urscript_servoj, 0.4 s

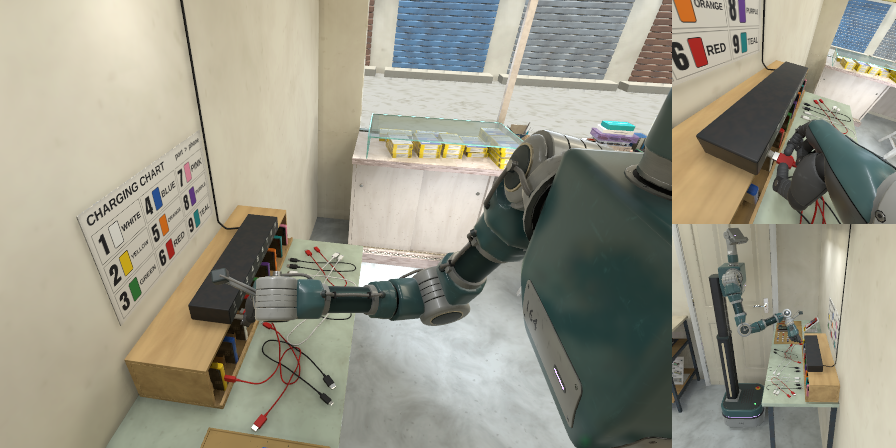R joints 10 20 -20 102 -22 -95 113, 531 -267 123, 44 -1 -90, 2 -100 2, 3, tips 18 36 106, 18 63 107, 6 45 62, -10 43 56, -22 42 51. Torso joints 904. Base. Camera 291 279 731, 9 -84 -54, -99 -12 3
servoj([0.1816, 0.3503, -0.3479, 1.7761, -0.3862, -1.6535, 1.9753])
rq_move(247)
set_thumb([0.018, 0.036, 0.106])
set_index([0.018, 0.063, 0.107])
set_middle([0.006, 0.045, 0.062])
set_ring([-0.010, 0.043, 0.056])
set_little([-0.022, 0.042, 0.051])
set_torso([0.904])
set_base([0.000, 0.000, 0.0000])

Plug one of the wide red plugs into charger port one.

servoj([0.2111, 0.3352, -0.3526, 1.7514, -0.3975, -1.6593, 1.9752])
rq_move(255)
set_thumb([0.019, 0.045, 0.101])
set_index([0.020, 0.054, 0.103])
set_middle([0.006, 0.044, 0.063])
set_little([-0.021, 0.042, 0.051])
set_base([0.000, 0.000, -0.0002])
